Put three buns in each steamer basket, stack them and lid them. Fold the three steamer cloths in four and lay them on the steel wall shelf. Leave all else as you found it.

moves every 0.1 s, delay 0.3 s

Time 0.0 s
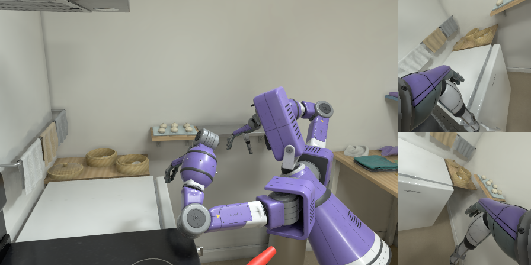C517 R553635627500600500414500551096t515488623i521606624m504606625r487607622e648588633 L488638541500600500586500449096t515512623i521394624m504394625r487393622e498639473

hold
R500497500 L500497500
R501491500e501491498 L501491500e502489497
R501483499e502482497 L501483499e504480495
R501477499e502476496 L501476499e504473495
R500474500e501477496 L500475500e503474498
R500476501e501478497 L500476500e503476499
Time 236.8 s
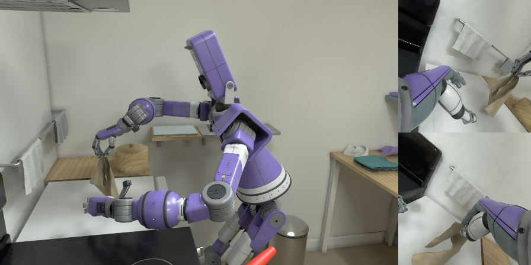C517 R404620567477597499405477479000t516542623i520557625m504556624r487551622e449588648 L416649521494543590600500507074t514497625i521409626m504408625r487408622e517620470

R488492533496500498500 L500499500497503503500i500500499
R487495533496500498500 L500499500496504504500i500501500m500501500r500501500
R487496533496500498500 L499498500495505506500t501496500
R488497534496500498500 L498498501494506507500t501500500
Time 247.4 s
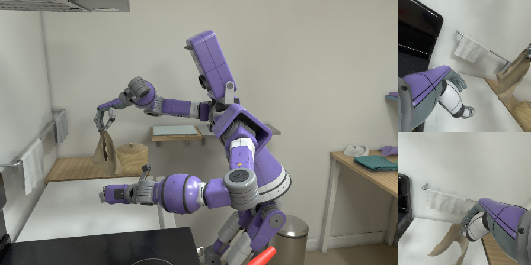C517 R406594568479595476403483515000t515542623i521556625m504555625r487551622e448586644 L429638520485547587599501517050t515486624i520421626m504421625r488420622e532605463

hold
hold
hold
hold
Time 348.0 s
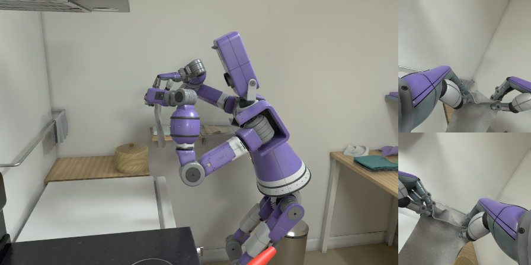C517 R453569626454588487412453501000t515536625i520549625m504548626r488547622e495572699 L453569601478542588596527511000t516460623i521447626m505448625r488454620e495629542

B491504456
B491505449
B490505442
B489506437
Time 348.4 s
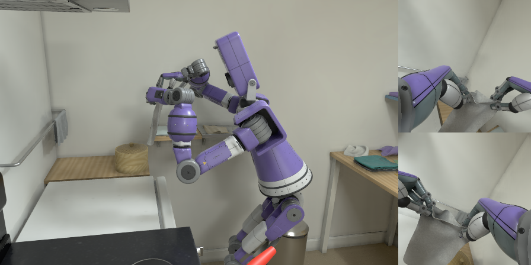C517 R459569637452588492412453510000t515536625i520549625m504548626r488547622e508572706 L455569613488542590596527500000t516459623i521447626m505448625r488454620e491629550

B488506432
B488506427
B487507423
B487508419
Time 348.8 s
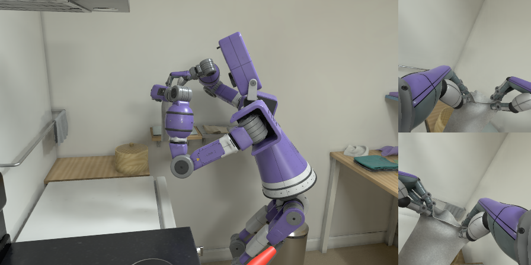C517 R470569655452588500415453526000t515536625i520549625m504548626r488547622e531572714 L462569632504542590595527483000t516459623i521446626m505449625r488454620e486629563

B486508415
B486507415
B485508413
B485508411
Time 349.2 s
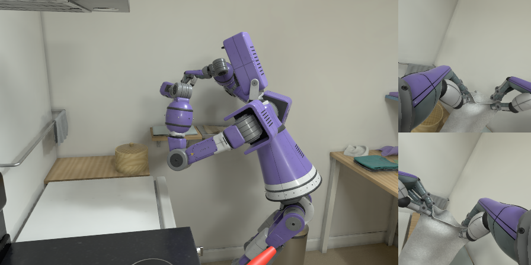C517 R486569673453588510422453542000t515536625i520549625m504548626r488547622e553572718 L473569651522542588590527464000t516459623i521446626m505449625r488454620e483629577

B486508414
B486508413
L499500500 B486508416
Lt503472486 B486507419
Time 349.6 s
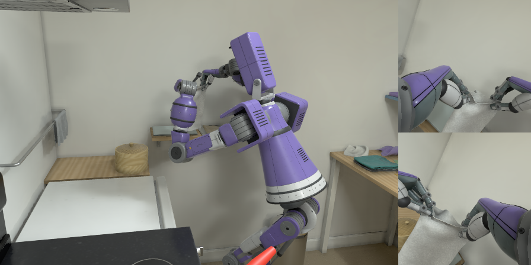C517 R510569689457587521435453560000t515536625i520549625m504548626r488547622e587572717 L493569672543542580578527443000t516458623i521446626m505449625r488454620e484629597

B487507420
B487507425
B488506430
B489505435
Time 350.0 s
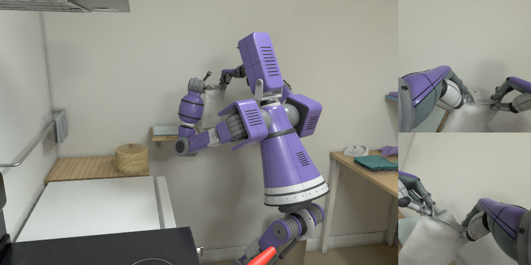C517 R537569699463587531452453574000t515536625i520549625m504548626r488547622e618572707 L516569686561542567562527426000t516458623i521446627m505449625r488454620e489629616

B491505441
B491505446
B492504454
B493503462
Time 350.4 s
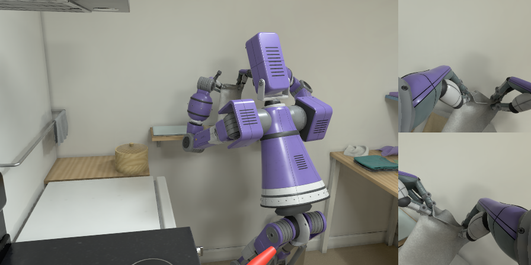C517 R563569702471587539469453583000t515536625i520549625m504548626r488547622e647572690 L539569694574542552544527415000t516458623i521446627m505449625r488454620e499629634

B495503469
B496502476
B497501484
hold
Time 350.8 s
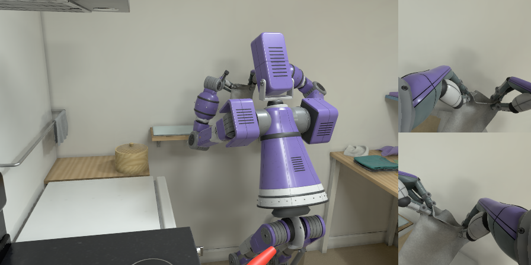C517 R575569701475587541478453586000t515536625i520549625m504547626r488547622e656572682 L551569696579542544535527410000t516458623i521446627m504449625r488454620e504629639

hold
hold
hold
hold
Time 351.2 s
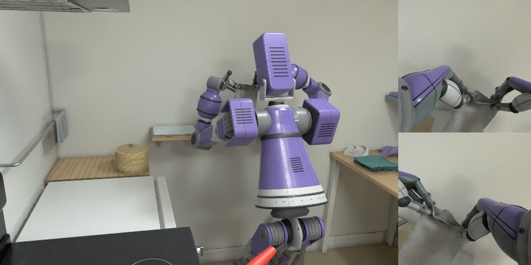C517 R580569701477587542481453586000t515536625i520549625m504547626r488547622e661572677 L556569696581542541532527409000t516458623i521446627m504449625r488454620e507629642

hold
hold
hold
hold
hold
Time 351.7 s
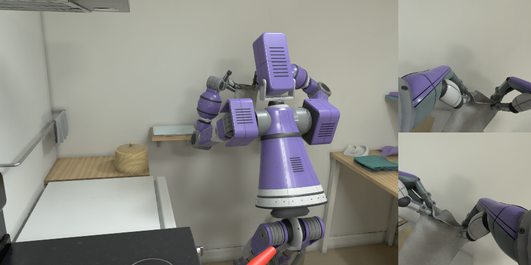C517 R579569701477588542481453586000t515536625i520549625m504547626r488547622e661572677 L555569696581542541532527409000t516458623i521446627m504449625r488454620e507629642

hold
R501503500 L501503500
R501506500 L501506500
R502510500499501500500 L502510499
R503512499 L503512499500499500500
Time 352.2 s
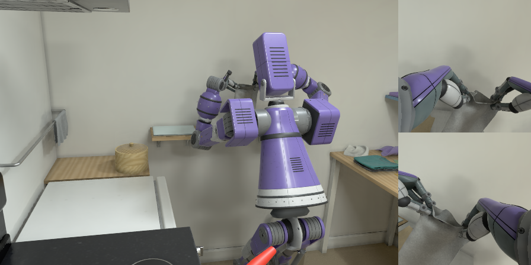C517 R579569701477588542481453586000t515536625i520549625m504547626r488547622e661572677 L555569696581542541532527409000t516458623i521446627m504449625r488454620e507629642

R504516499498501500500 L504517500
R504518499498501500500 L504520501
R503520500498502499500 L504522501500499499500
R503520501 L504520501
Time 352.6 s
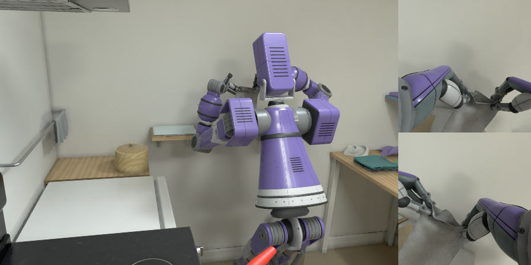C517 R580573701477588542482454587000t515536625i520549625m504547626r488547622e662574677 L556573696581542541533527409000t516458623i521446627m504449625r488454620e508632640

R503520504498501499500 L503519504
R503517508498501500500 L501516508500499500500
R501513513498501500500 L499512514
R499508518498501500500 L498508517
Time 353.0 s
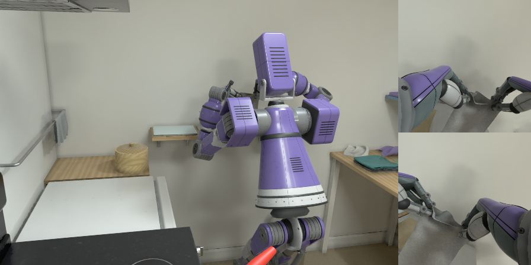C517 R582581701479589540483456588000t515536625i520549625m504547626r488547622e664578677 L558582697581541542534527410000t516458623i521446627m504449625r488454620e510640635

R498505520498500500500e501502500 L497504520
R497502521 L497502521
R498500521499500500500 L498501521
R498499521 L498500521
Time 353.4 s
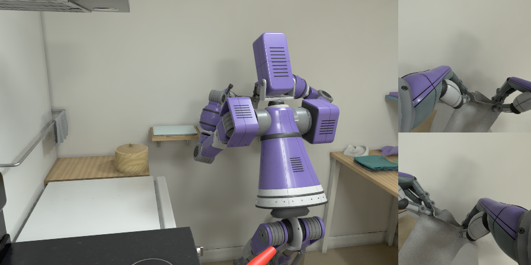C517 R582586707480590537484459590000t515536625i520549625m504547626r488547622e665582677 L557587703580542543534527410000t516458623i521446627m504449625r488454620e511643633

R497501521499500500500 L497502521
R497501521499500500500 L497502522e496492501
R497502521499500500500 L497503521e490490500
R497502520 L497503520e492491501
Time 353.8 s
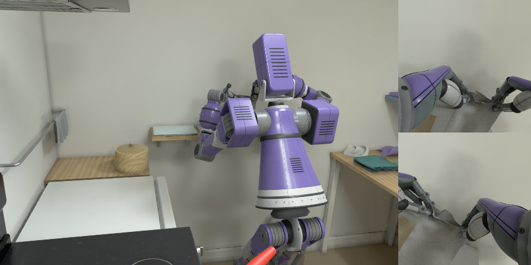C517 R581587715480591536484461591000t515536625i520549625m504547626r488547622e664583678 L556587712580542543534527410000t516458623i521446627m504449625r488454620e511641636

R497506520499500500500 L497506519
R497506519 L498506518501500500500
R497510519 L498509518
R497511518 L497510518502500500500
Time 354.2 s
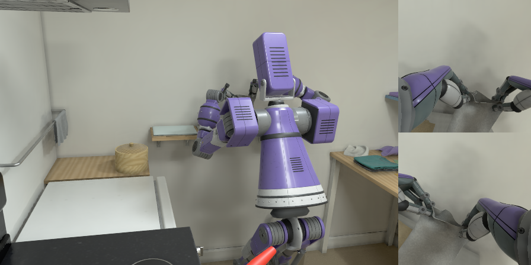C517 R579588724480592534484462591000t515537625i520549625m504547626r488547622e662584678 L555588720580542543534526410000t516458623i521446627m504449625r488454620e509638637

R497512517 L497511517
R497512517 L497512516
R498513516 L498512516501499500500
R498514516 L498512516502499500500
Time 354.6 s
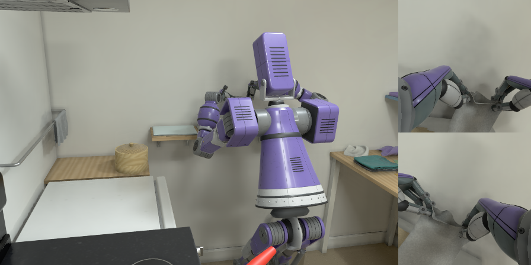C517 R577592732480592534484463591000t515537625i520549625m504547626r488547622e660586679 L553592728580541543534528410000t516458623i521446627m504449625r488454620e510637637

R499515514 L498514515
R499515513 L498516514502500500500
R499516511 L499517513
R499517511 L500517511502500501500e497502498
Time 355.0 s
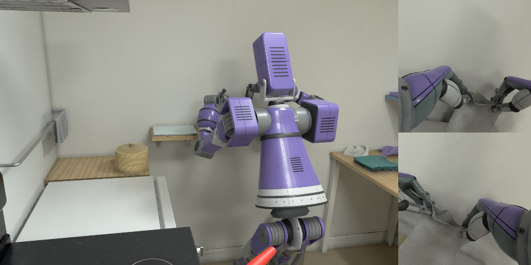C517 R576597739480592534484463591000t515537625i520549625m504547626r488547622e658589680 L552597734580540544534530411000t516458623i521446627m504449625r488454620e511638638

R499515509 L500515509e496501497
R498513507 L499513507
R498509505 L499509504501500500500
R500507504 L499508503
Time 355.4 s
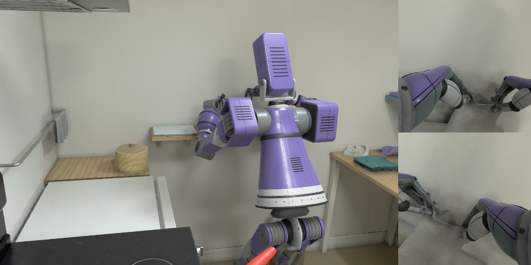C517 R576604743480592534484463591000t515537625i520549625m504547626r488547622e658593680 L552604740580540545534532412000t516458623i521446627m504449625r488454620e512639637

R500503502 L500504502
hold
R500501500
hold
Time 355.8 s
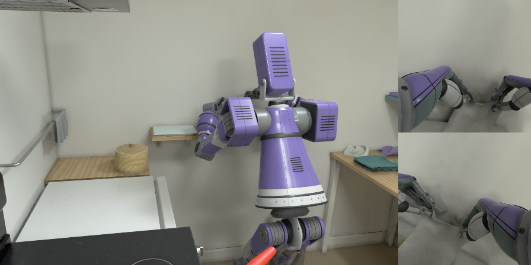C517 R575607745480592534484463591000t515537625i520549625m504547626r488547622e657595680 L551608741580540546534533412000t516458623i521446627m504449625r488454620e512639636

hold
hold
R500501499 L499502499
R501503498 L499504498
R501505497501500500500 L499506497499501500500
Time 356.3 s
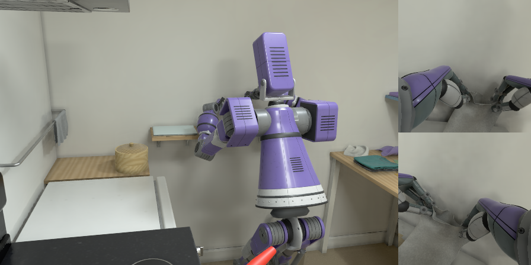C517 R575608745480592534484463591000t515537625i520549625m504547626r488547622e657595680 L551608742580540546534533412000t516458623i521446627m504449625r488454620e512640636

R501507496e505501498 L500507496499502500500
R501509493501500500500 L501509494499502500500
R501509492501500500500 L501510491
R501509490502500500500 L501509489500501501500
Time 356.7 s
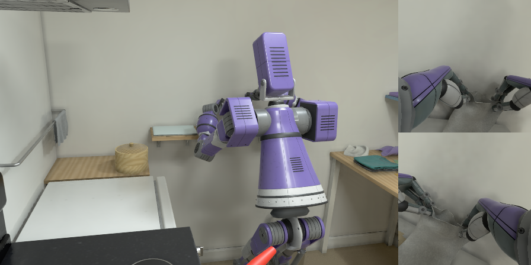C517 R575609744480592535484462591000t515537625i520549625m504547626r488547622e658596680 L551610741580540545533532411000t516458623i521446627m504449625r488454620e512640636

R502509489503500500500 L500508488501500502500
R502508488503500501500 L501507487502500503500
R502507487503500501500 L502507487502500503500
R501507488503500500500 L502506488502500503500
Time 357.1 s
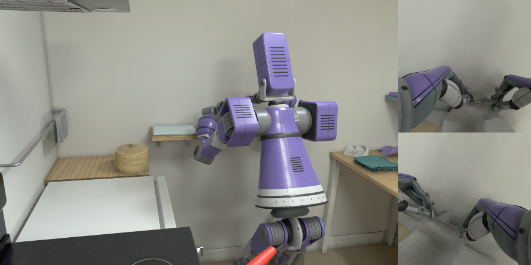C517 R576613741480591537484460590000t515537625i520549625m504547626r488547622e660598679 L552613737580541543532533411000t516458623i521446627m504449625r488454620e511643632

R502508488503500500500 L501507488502500503500
R502509488503500500500 L501508488502499503500
R502509488503500500500 L502508488502499503500
R502509489503500500500 L501509489502499503500
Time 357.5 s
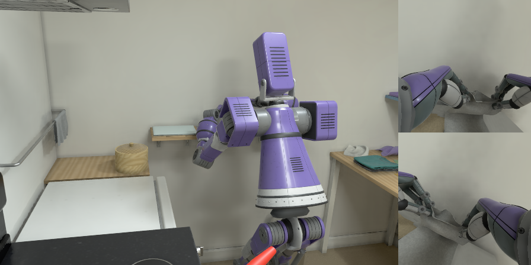C517 R577616736479589541484455588000t515537625i520549625m504547626r488547622e663601678 L552616732578543545531536412000t516458623i521446627m504449625r488454620e510646628

R502510489503500501500e506504496 L501510489502499503500
R501510490503500501500 L501510490502499504500
R501511490503500500500 L502510491502499504500m500509495
R501512491503500500500 L502510492502500503500
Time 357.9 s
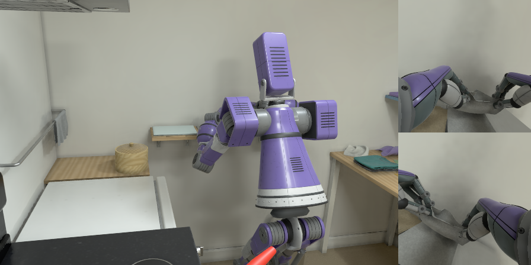C517 R578619731478586545485451586000t515537625i520549625m504547626r488547622e666604676 L553620727576545547530540414000t516458623i521446627m505449625r488454620e510650623

R502512492503500500500 L502510492502500502500
R501511493503500501500 L501510493502499502500t503472486
R501509494503500501500 L501508494501499502500
R501507496 L501507496
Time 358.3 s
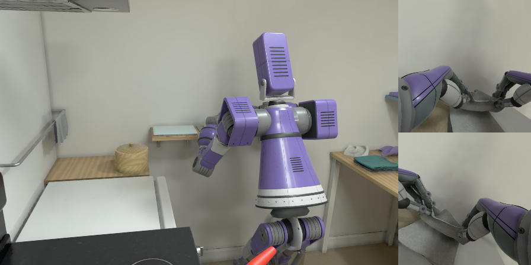C517 R578624728477584549485447584000t515537625i520549625m504547626r488547622e668606675 L554624723573547549529544415000t516458623i521446627m503450624r488454620e510653618

R501505498501500500500 L500505497501500501500i498524489
hold
hold
R500500500
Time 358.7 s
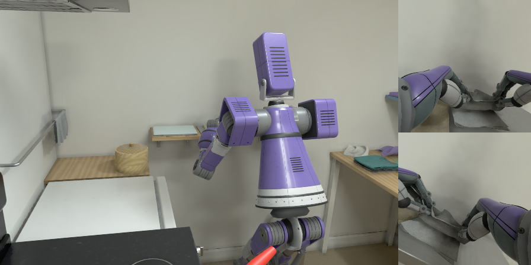C517 R579627726476582552486444582000t515537625i520549625m504547626r488547622e669610673 L554627721571548551529546416000t516457623i521446627m503450624r488454620e510655615

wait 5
R499501497501500500500 L498501498
R497502495 L496501496500500501500
R495503494502500500500 L495501495501500501500
R495503494 L495501495501499501500
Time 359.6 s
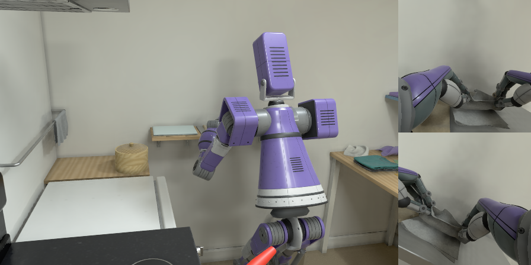C517 R579628725477582552485444582000t515537625i520549625m504547626r488547622e669610673 L554628721571548551529547416000t516457623i521446627m503450624r488454620e510655614

R495504494502500500500 L495502494501499501500
R497503494 L496501494
R498502496 L497501496
hold
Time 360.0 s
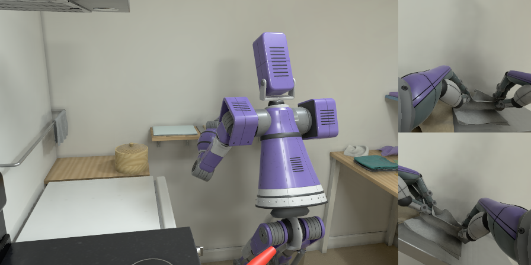C517 R577629723476581554485442580000t515536625i520549625m504547626r488547622e668612673 L553628719570548552529548417000t516457623i521446627m503450624r488454620e509656612

hold
hold
hold
hold
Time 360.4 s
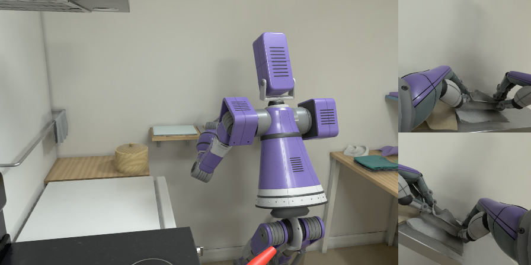C517 R576630722476580555486441580000t515536625i520549625m504547626r488547622e667613673 L552629718570549553529548417000t516457623i521446627m503450624r488454620e508656610

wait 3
Rt502520492i500489495m501496497r500502500 Lt502477488i498520491m501505497r500498501
Rt501508496i501504500m500506499r500507500 Lt500493496i499506496m501496499r499491501
Rt500495499i500513501m500513500r500517500 Lt499510501i499491500m501488501r499483502
Rt499491499i499515500m500516500r500514500 Lt498515502i499490499m501488501r500486501
Rt499487500i499515499m500513500r500508499 Lt499518502i500487499m500485501r500491500
Rt500493500i500508499m500508500r500506500 Lt499510501i500493499m500492500r500494500
Ri500503500r500504500 Lt500503500i500497500m500496500
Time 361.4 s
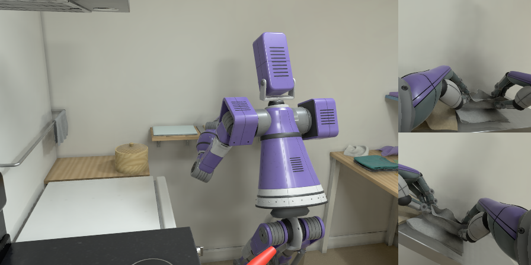C517 R576630722476580555486441580005t515537624i521556626m504556625r488559622e667613673 L551629718570549553529548417003t516460623i521442626m504443624r487442621e508656610

Rt500500501
Li500501500
hold
R500499499 L500499499
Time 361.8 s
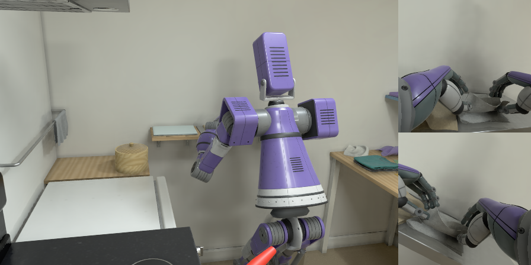C517 R576630722476580555486441580025t515527624i521567625m504566625r488566622e667613673 L551629718570549553529548417026t515474624i521433625m504433625r487434621e508656610

R501499497 L500498497
R501497494 L499497494
R502496492e501496501 L498497491i500499500r500499500
R502494489r500501500e502495501 L498495488
